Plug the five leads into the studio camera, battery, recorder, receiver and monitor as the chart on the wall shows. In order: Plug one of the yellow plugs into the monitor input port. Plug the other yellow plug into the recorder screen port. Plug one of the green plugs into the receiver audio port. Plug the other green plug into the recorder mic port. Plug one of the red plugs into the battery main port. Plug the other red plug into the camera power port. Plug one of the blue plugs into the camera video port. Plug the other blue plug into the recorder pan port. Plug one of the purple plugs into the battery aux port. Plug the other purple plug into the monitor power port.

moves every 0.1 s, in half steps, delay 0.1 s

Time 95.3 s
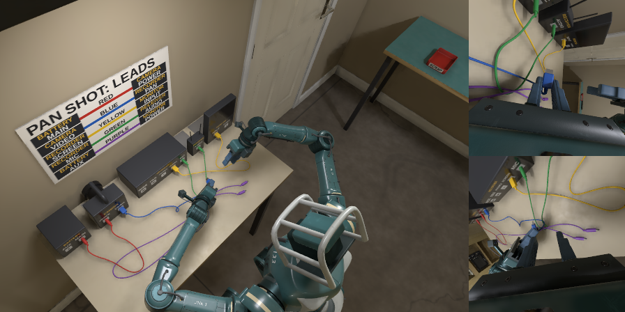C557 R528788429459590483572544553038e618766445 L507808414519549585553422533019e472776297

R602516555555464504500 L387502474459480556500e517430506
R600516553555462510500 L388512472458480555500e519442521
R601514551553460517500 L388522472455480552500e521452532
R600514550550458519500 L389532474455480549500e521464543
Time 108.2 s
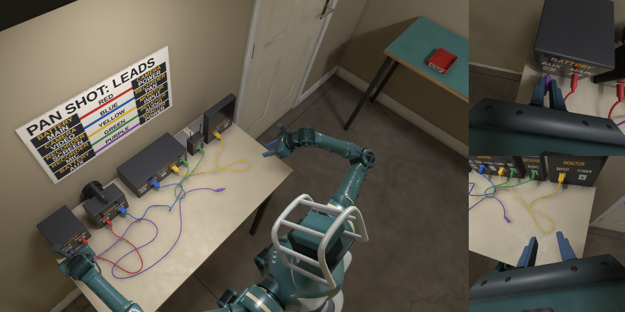C557 R565793449441579518529499596038e666779436 L385820340455579542568501573011e471779275

L494500505
L494500505
L494500505
L494500505
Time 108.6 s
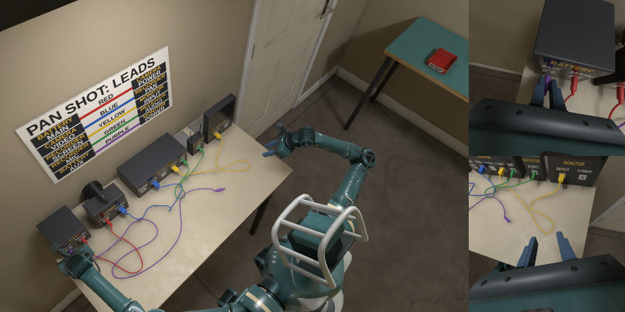C557 R565793449441579518529499596038e666779436 L384820341455579541568500573011e471779277

L493500507
L490500509501500501500
L488500511
L487500512
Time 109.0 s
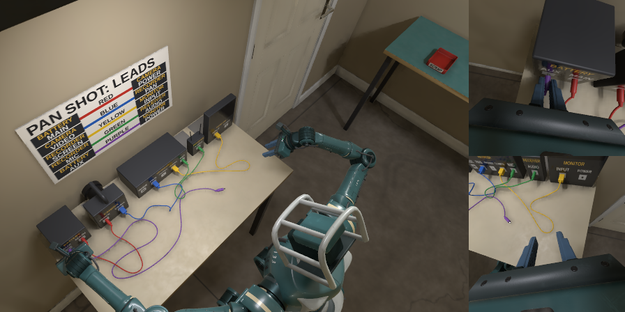C557 R565793449441579518529499596038e666779436 L383820342455579541568500573011e471780279

L485498513
L488498511
hold
L496500504
